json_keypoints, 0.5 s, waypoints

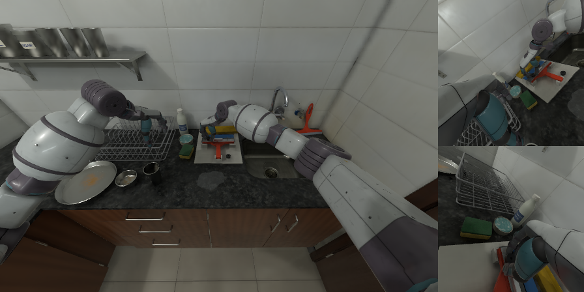R 891 61 75, -1 0 -100, 62 78 0, 22, tips 23 37 153, 33 80 155, 9 79 155. L 690 275 244, 0 0 -100, -97 26 0, 87, tips 22 -5 153, 30 -111 155, 6 -112 154. Base. Head 0 42. Camera 181 0 644, 74 0 -67, 0 -100 0
{"right": {"points": [891.3, 61.3, 194.9, 877.5, 45.0, 75.0, 903.6, 77.7, 74.8], "thumb": [23.2, 37.5, 153.2], "index": [33.4, 80.1, 154.6], "middle": [9.0, 79.4, 154.7]}, "left": {"points": [689.5, 275.0, 363.6, 638.0, 288.8, 243.6, 741.1, 261.0, 243.7], "thumb": [21.5, -4.6, 153.4], "index": [29.6, -111.4, 154.9], "middle": [6.0, -112.0, 154.4]}, "base": [0.0, 0.0, 0.000], "head": [-0.002, 0.735]}

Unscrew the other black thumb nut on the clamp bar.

{"right": {"points": [889.8, 62.5, 195.5, 865.4, 58.3, 75.6, 913.5, 66.8, 75.4], "thumb": [22.1, 33.7, 153.1], "index": [33.4, 82.4, 154.5], "middle": [9.0, 83.3, 154.6]}, "left": {"points": [689.3, 274.9, 363.9, 637.7, 288.8, 243.8, 741.0, 260.9, 243.9], "thumb": [22.2, -3.7, 153.4], "index": [29.5, -111.2, 154.9], "middle": [6.0, -111.3, 154.4]}}
